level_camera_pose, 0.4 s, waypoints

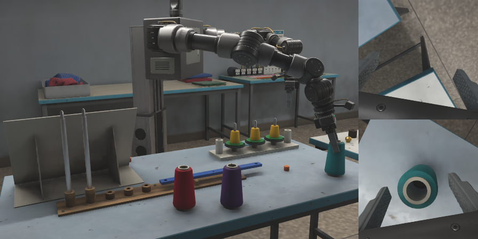R 556 374 1177, 31 94 -14, -41 0 -91, 85. L 570 322 1764, 0 100 0, 35 0 94, 110. Camera 485, 0 22 98, 100 2 0
R639593544531594486459500409085 L643580691500600500535500594110

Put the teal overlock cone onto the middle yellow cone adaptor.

R639597544531594486459500409085 L643580691500600500534500594110
